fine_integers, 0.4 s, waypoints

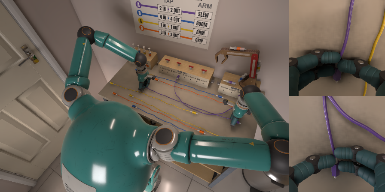R 448 -440 4, 0 0 -100, 100 -5 0, 0, tips 0 -10 129, 12 5 130, -12 9 131. L 446 105 3, 0 0 -100, -100 -5 0, 0, tips 0 10 127, 12 -4 128, -12 -10 130. Base. Camera -105 -336 826, 47 39 -79, 51 -85 -12
44797,-44044,424,22737,21587,7,0,0,-1039,12877,1151,452,12989,-1152,859,13112,44622,10538,269,-22798,21603,77,0,0,952,12699,1152,-356,12841,-1151,-969,12990,0,0,0

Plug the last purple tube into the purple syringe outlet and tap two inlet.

45776,-39374,4569,20020,24000,-136,0,0,-753,12793,1151,188,12858,-1151,363,12951,45818,13112,4078,-20512,23762,-64,0,0,121,12305,1151,227,12556,-1151,77,12580,-3,-1,0
